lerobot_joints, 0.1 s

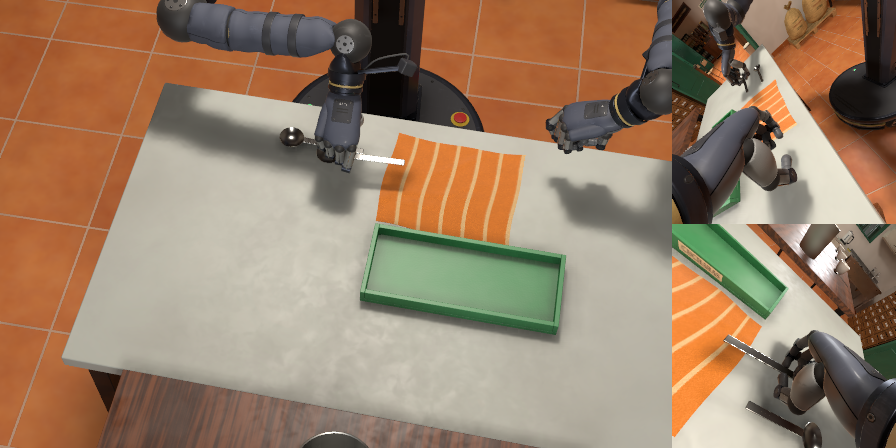R joints 76 24 -80 107 41 -93 82, 540 -29 45, 0 0 -100, 100 -6 0, 2, tips 17 34 106, 19 57 108, 6 44 63, -10 42 57, -22 41 51. L joints 67 66 -60 82 118 -93 -81, 487 366 76, -1 -3 -100, 12 99 -3, 16, tips 17 -25 106, 17 -69 108, 6 -43 74, -10 -40 66, -22 -39 59. Torso joints 628. Base. Camera 1687 90 1616, -54 -7 -84, -11 99 -1
{"right_j1.pos": 75.5, "right_j2.pos": 23.7, "right_j3.pos": -80.4, "right_j4.pos": 107.4, "right_j5.pos": 41.3, "right_j6.pos": -93.2, "right_j7.pos": 81.9, "right_grip.pos": 2, "right_thumb_x.pos": 17.3, "right_thumb_y.pos": 33.8, "right_thumb_z.pos": 106.5, "right_index_x.pos": 18.8, "right_index_y.pos": 56.6, "right_index_z.pos": 107.7, "right_middle_x.pos": 6.0, "right_middle_y.pos": 44.4, "right_middle_z.pos": 63.4, "right_ring_x.pos": -10.0, "right_ring_y.pos": 41.7, "right_ring_z.pos": 57.0, "right_little_x.pos": -21.9, "right_little_y.pos": 41.5, "right_little_z.pos": 51.4, "left_j1.pos": 67.2, "left_j2.pos": 66.3, "left_j3.pos": -59.8, "left_j4.pos": 81.9, "left_j5.pos": 118.2, "left_j6.pos": -92.7, "left_j7.pos": -80.8, "left_grip.pos": 16, "left_thumb_x.pos": 16.6, "left_thumb_y.pos": -25.2, "left_thumb_z.pos": 106.5, "left_index_x.pos": 17.1, "left_index_y.pos": -68.6, "left_index_z.pos": 107.5, "left_middle_x.pos": 6.4, "left_middle_y.pos": -43.4, "left_middle_z.pos": 74.1, "left_ring_x.pos": -10.0, "left_ring_y.pos": -40.4, "left_ring_z.pos": 66.2, "left_little_x.pos": -21.6, "left_little_y.pos": -38.9, "left_little_z.pos": 59.5, "t1.pos": 628.4, "forward.pos": 0.0, "left.pos": 0.0, "turn_left.pos": 0.0}

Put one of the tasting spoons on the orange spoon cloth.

{"right_j1.pos": 75.7, "right_j2.pos": 14.5, "right_j3.pos": -80.9, "right_j4.pos": 101.5, "right_j5.pos": 40.2, "right_j6.pos": -94.9, "right_j7.pos": 83.1, "right_grip.pos": 0, "right_thumb_x.pos": 17.7, "right_thumb_y.pos": 37.3, "right_thumb_z.pos": 105.0, "right_index_x.pos": 19.0, "right_index_y.pos": 53.0, "right_index_z.pos": 106.2, "right_middle_x.pos": 6.0, "right_middle_y.pos": 44.5, "right_middle_z.pos": 63.4, "right_ring_x.pos": -10.5, "right_ring_y.pos": 41.2, "right_ring_z.pos": 57.6, "right_little_x.pos": -21.5, "right_little_y.pos": 41.5, "right_little_z.pos": 51.3, "left_j1.pos": 67.2, "left_j2.pos": 66.3, "left_j3.pos": -59.8, "left_j4.pos": 81.9, "left_j5.pos": 118.3, "left_j6.pos": -92.7, "left_j7.pos": -80.8, "left_grip.pos": 16, "left_thumb_x.pos": 16.6, "left_thumb_y.pos": -24.9, "left_thumb_z.pos": 106.6, "left_index_x.pos": 16.6, "left_index_y.pos": -68.7, "left_index_z.pos": 107.7, "left_middle_x.pos": 6.3, "left_middle_y.pos": -43.4, "left_middle_z.pos": 74.5, "left_ring_x.pos": -10.1, "left_ring_y.pos": -40.4, "left_ring_z.pos": 66.3, "left_little_x.pos": -21.3, "left_little_y.pos": -38.9, "left_little_z.pos": 59.6, "t1.pos": 628.3, "forward.pos": 0.2, "left.pos": 0.0, "turn_left.pos": 0.0}
